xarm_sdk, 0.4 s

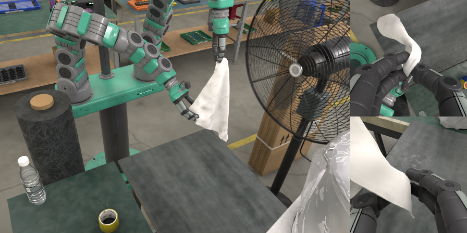R 640 105 229, 76 27 -60, 37 -93 6, 0, tips 0 -8 146, 12 4 147, -12 4 148. L 629 201 466, 22 -2 -97, 87 -45 21, 0, tips 0 4 145, 12 -6 148, -12 -2 146. Camera 1355 -520 989, -62 46 -63, 55 83 6
right.set_servo_cartesian([640.3, 104.5, 229.3, 174.5, -53.0, 26.2])
right.set_gripper_position(0)
right.move_thumb(0.0, -7.6, 146.5)
right.move_index(11.5, 4.0, 147.1)
right.move_middle(-11.5, 4.2, 148.1)
left.set_servo_cartesian([629.0, 201.0, 466.0, 168.1, -5.0, 63.4])
left.set_gripper_position(0)
left.move_thumb(0.0, 3.6, 145.4)
left.move_index(11.5, -6.1, 148.2)
left.move_middle(-11.5, -2.2, 146.2)

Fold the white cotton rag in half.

right.set_servo_cartesian([622.0, 63.6, 254.0, 170.6, -43.8, 39.8])
right.move_thumb(0.0, 10.8, 137.1)
right.move_index(11.5, -8.7, 140.9)
right.move_middle(-11.5, -11.5, 140.5)
left.set_servo_cartesian([611.5, 204.0, 458.1, 173.5, -7.1, 38.1])
left.move_thumb(0.0, -11.6, 137.6)
left.move_index(11.5, 8.6, 141.1)
left.move_middle(-11.5, 8.9, 140.2)
